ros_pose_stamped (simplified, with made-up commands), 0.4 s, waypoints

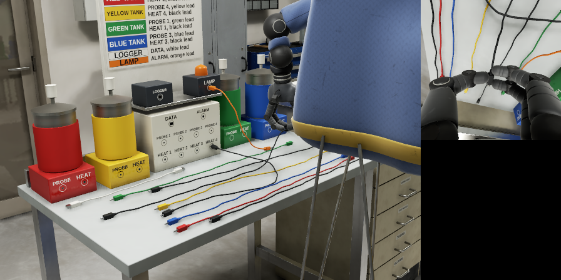R 590 -540 116, 0 -17 -99, 99 10 -1, 4, tips 0 -15 159, 15 11 160, -15 13 161. Base. Camera -270 896 575, 62 -73 -28, -77 -64 -3
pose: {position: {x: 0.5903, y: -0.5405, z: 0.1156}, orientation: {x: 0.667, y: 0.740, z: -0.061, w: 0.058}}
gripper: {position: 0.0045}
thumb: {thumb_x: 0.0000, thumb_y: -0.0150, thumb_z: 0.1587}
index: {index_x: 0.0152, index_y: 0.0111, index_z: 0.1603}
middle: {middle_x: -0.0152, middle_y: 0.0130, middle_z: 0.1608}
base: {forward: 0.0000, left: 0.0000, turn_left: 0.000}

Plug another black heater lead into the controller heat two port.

pose: {position: {x: 0.6038, y: -0.4797, z: 0.1351}, orientation: {x: 0.586, y: 0.806, z: -0.059, w: 0.064}}
gripper: {position: 0.0000}
thumb: {thumb_x: 0.0000, thumb_y: -0.0076, thumb_z: 0.1544}
index: {index_x: 0.0152, index_y: 0.0057, index_z: 0.1570}
middle: {middle_x: -0.0152, middle_y: 0.0050, middle_z: 0.1568}
